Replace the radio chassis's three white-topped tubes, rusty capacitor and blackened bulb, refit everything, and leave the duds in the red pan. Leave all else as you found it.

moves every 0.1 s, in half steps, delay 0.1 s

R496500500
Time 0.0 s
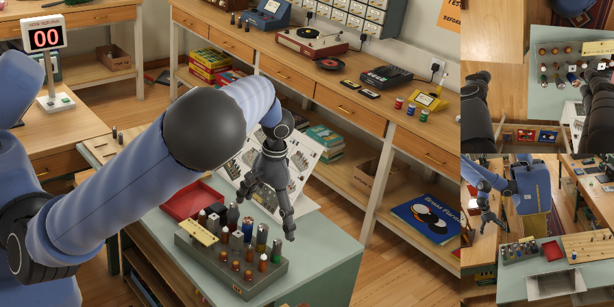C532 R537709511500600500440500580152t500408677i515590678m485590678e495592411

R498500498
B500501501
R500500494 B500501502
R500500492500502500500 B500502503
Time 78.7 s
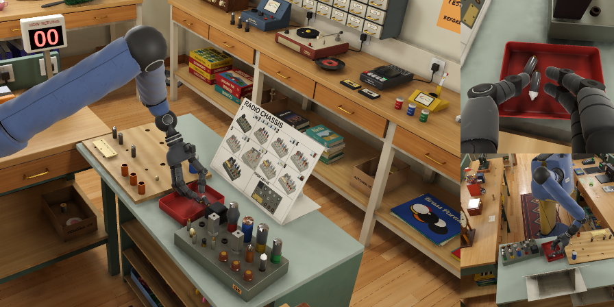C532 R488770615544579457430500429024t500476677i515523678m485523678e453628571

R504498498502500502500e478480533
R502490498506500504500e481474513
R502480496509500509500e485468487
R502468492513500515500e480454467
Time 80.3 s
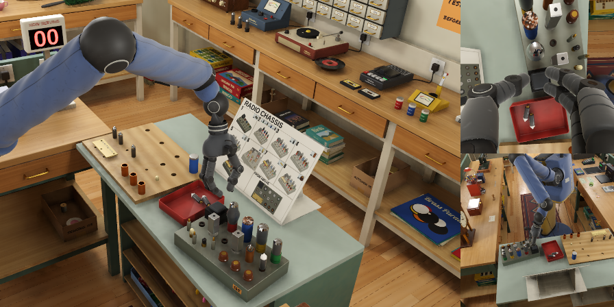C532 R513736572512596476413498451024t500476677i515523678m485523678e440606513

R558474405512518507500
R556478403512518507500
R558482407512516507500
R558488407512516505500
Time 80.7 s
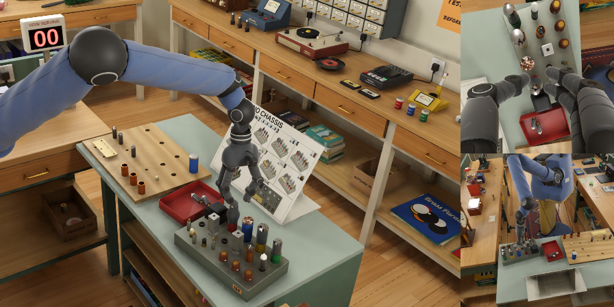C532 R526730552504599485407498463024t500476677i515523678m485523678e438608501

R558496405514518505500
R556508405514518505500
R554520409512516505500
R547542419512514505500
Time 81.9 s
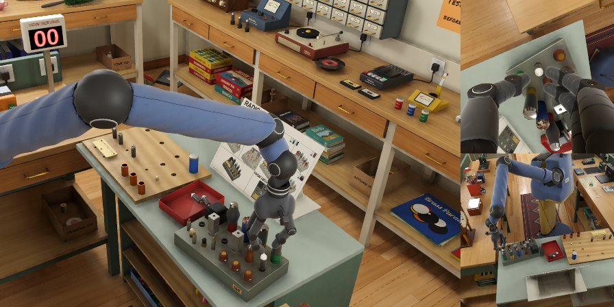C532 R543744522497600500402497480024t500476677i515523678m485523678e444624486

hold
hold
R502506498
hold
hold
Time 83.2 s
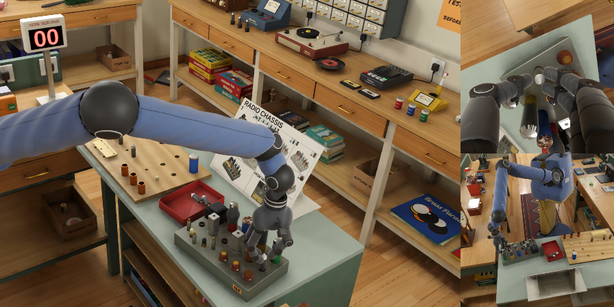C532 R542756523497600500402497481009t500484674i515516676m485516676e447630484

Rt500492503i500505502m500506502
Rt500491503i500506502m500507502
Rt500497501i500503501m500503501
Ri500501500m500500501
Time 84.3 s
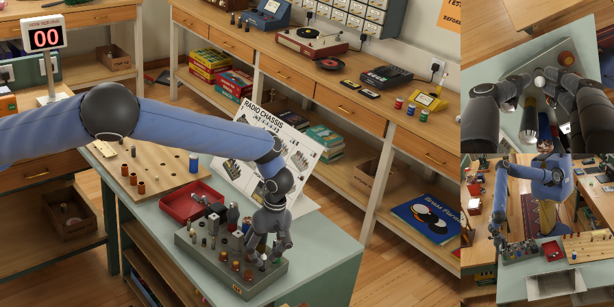C532 R542757523497600500402497481019t500478677i515520678m485520678e447630484

Rt500505500i500495500m500495500
Rt500505500i500495500m500495500
Rt500505500i500495500m500495500
Rt500502499i500498499m500498499
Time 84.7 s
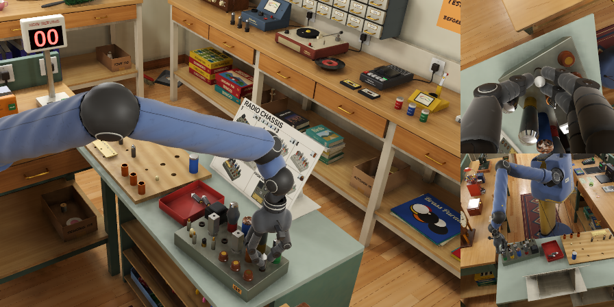C532 R542756523497600500402497481008t500485677i515514679m485515679e447630484

Rt500507496i500495497m500494497
Rt500512494i500491496m500490495
Rt500514494i500490496m500489496
Ri500490496m500489496
hold
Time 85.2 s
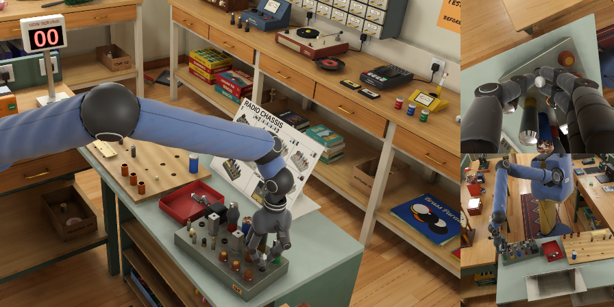C532 R542757523497600500402497481004t500486676i515513677m485513678e447630484

R502500496
hold
R502498496
R502494496
R502492498
R502494498
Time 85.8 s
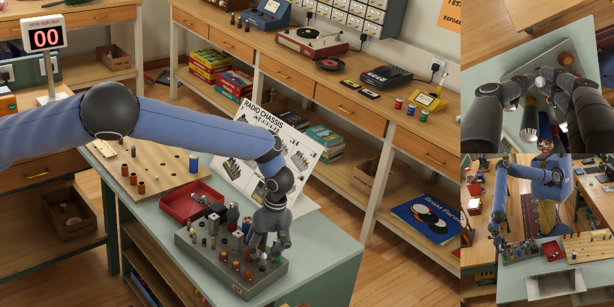C532 R542755523497600500402497481004t500486676i515513677m485513678e447629484

R502494498
R502496498
hold
hold
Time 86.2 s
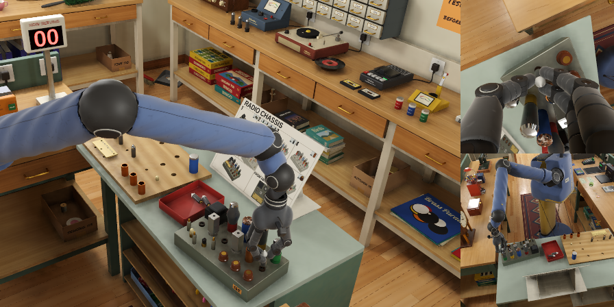C532 R542753523497600500402497481004t500486676i515513677m485513678e446628485

hold
R502504498
R502500498
R502482498t500510496i500492497m500492497
R500458502t500509496i500493497m500493497
R491434511500496500500
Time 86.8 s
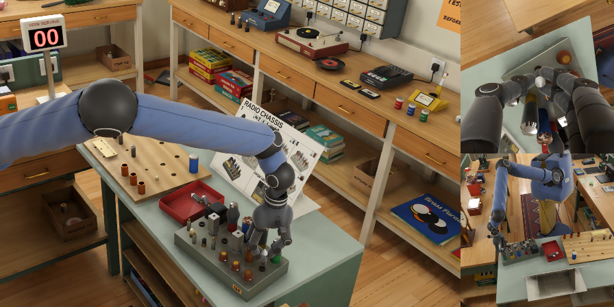C532 R542750523497600500402497481004t500486676i515513677m485513678e445625485

R482418525500494502500t500508497i500494498
R471420546500492500500m500494498
R460434566500488500500t500507497
R449454575500484500500i500495498e481462523
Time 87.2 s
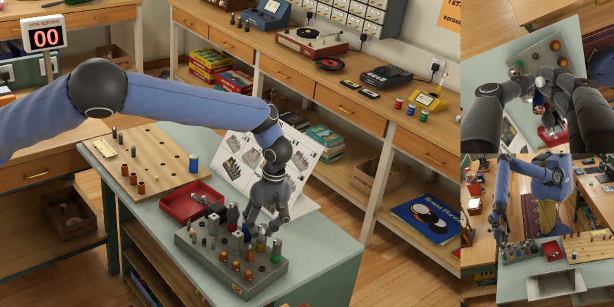C532 R537733531498600499403498476005t500486676i515513677m485513678e438614489

R447470581502482500500e487472519
R445486583502482502500e493478522
R443494583502482502500e497482524
R441504585502482500500e501490522
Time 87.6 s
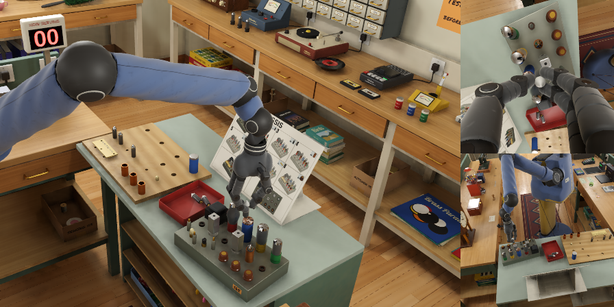C532 R525726549498600499407498463005t500486676i515513678m485513678e435609490

R439510586502482500500e505494524
R439516586502482502500e512500529
R441520587502482502500
R443528587502482500500
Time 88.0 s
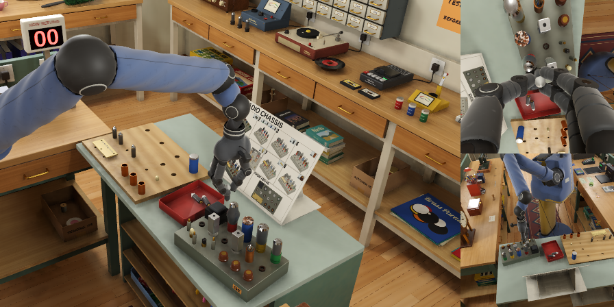C532 R511728569499600499413498451005t500486676i515513678m485513678e436609494

R447532585502482500500
R447536585502482500500
R447540583502482500500
R447546579502484500500
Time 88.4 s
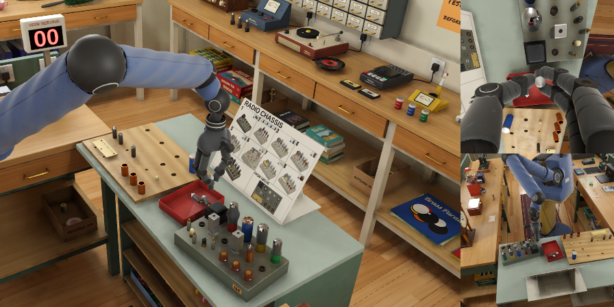C532 R498735588500600498421499439005t500486676i515513678m485513678e441611501

R451556575504486500500
R458566568504486500500
R465572554502488500500
R478566535502492500500
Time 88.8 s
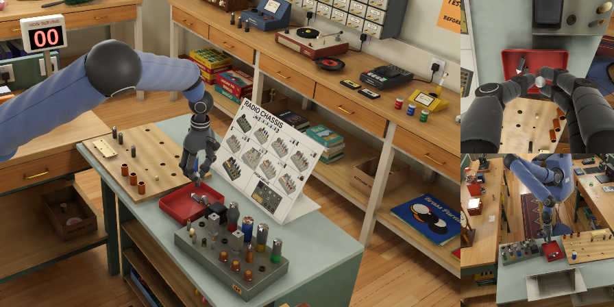C532 R488747604500600499428500431005t500486676i515513678m485513678e449618510

R491550515
R498528502
hold
hold
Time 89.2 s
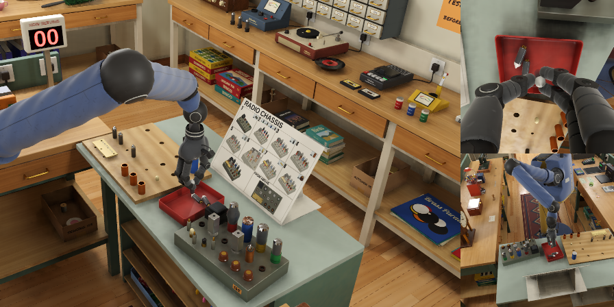C532 R485756608500600500429500429005t500486676i515513678m485513678e452622511

hold
hold
hold
R502508498494500496500
R502514500487500489500
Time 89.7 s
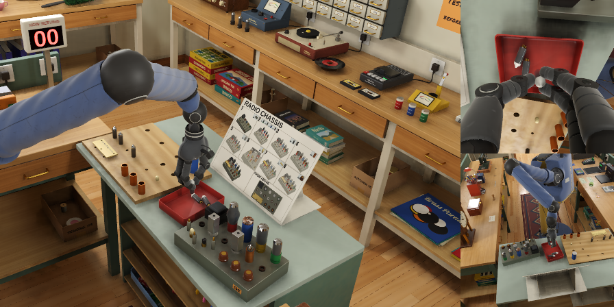C532 R485756608501600500429500429005t500486676i515513678m485513678e452622513

R502520502481500483500e513502579
R502522504479498477500e519510585
R500524502477498477500e514506593
R500522500477500479500
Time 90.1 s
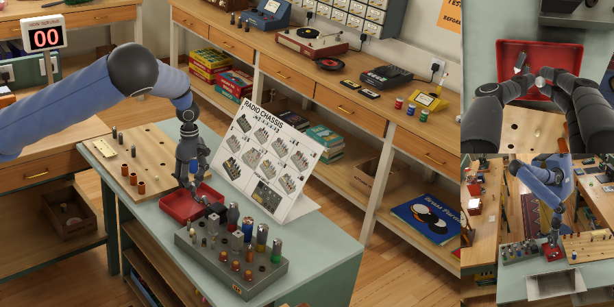C532 R486759609515598486430500429005t500486676i515513678m485513678e454622527

R500522500479500479500
R502520500481500479500
R504520500481500481500
R504522500481500481500
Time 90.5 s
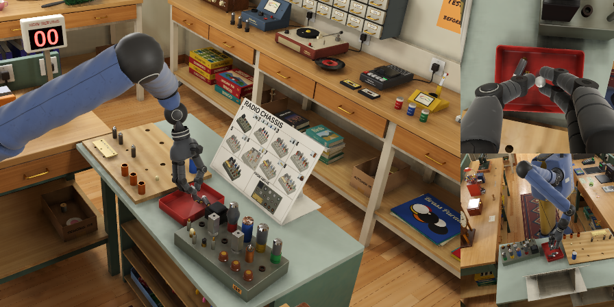C532 R486763609529591471430500429005t500486676i515513678m485513678e454622546

R502522500481500481500
R502520500481500481500e491518616
R502522500485500483500e494524600
R502528498493500492500e493518574
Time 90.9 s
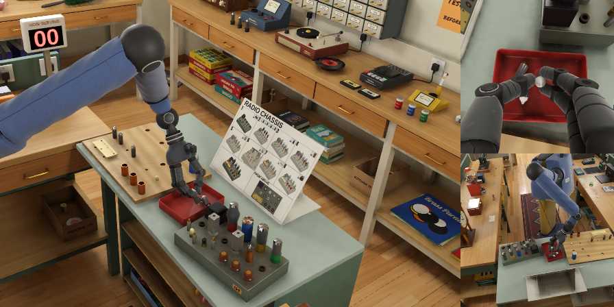C532 R487767609542581459430500429005t500486676i515513678m485513678e453625564

R502524496e491506552
hold
R500504496
hold
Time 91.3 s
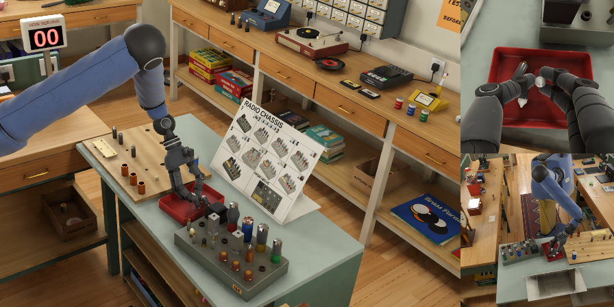C532 R487770609544579457430500429005t500486676i515513678m485513678e452625568

hold
Rt500505497i500496498m500496498
Rt500500499i500501499m500501499e482490537
Rt500493500i500507500m500507500
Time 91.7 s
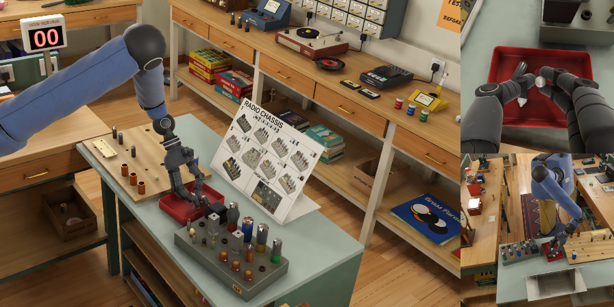C532 R486771609543579457430500429005t500486676i515513677m485513678e451624569

Rt500490501i500509501m500509501
Ri500509501m500508501
R504502496500500500500i500506501m500506501
Ri500504501m500504500
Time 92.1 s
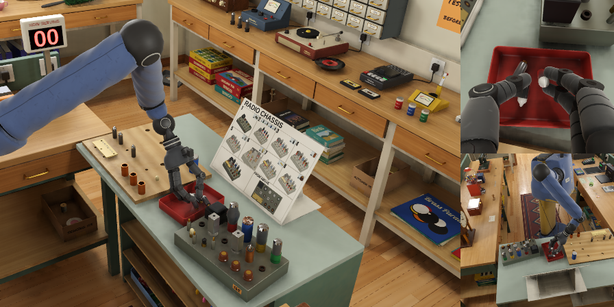C532 R486770609543579457430500429023t500477676i515522678m485522678e451624570

Ri500501500m500501500
Ri500499500m500499500e488496529
Re482488535
R502498498502500502500e480482529
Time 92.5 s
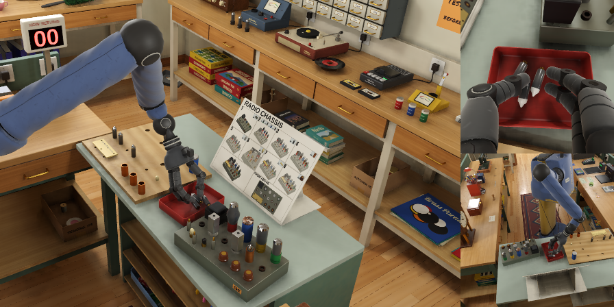C532 R487770609544579457430500429026t500476676i515524678m485524678e449622571

R502490498506500506500i500499500e481476511
R502482498509500511500e481466489
R504470496515500515500e482462461
R491462509517500515500e491470449
